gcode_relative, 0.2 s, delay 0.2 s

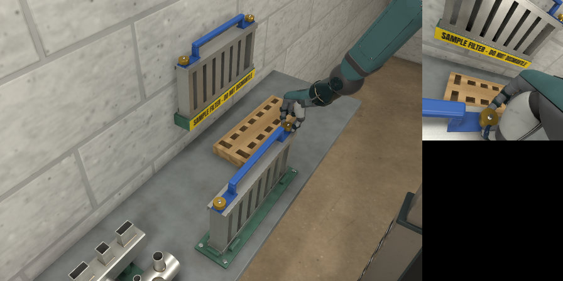R -67 -484 197, 17 -8 -98, -52 -85 -2, 11, tips 8 29 123, 15 65 125, 6 45 63. Base. Camera 695 -213 844, -61 -42 -67, -58 82 0

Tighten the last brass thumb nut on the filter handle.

G91 G1 X-1.2 Y0.4 Z0.2 A-1.6 B-4.0 C-6.0 S0.0
M100 (thumb) 1.4 0.2 -0.1
